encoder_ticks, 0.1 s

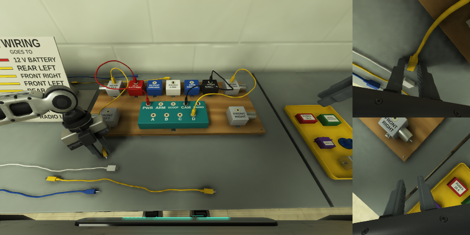R joints 88 93 -76 111 -75 87 143, 363 -395 201, 16 26 -95, 84 -54 0, 21. L joints 73 70 -97 119 94 -76 80, 288 249 17, -29 -19 -94, 55 -84 0, 22. Torso joints 445. Base. Head 0 53. Camera 114 0 449, 60 0 -80, 0 -100 0
3051,3103,1181,3313,1199,3040,3671,21,2878,2840,949,3407,3117,1182,2964,22,445,0,0,2048,2048,2654

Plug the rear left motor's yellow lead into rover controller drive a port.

3051,3103,1181,3312,1198,3040,3671,21,2872,2838,947,3406,3111,1189,2965,22,445,0,0,2048,2048,2653
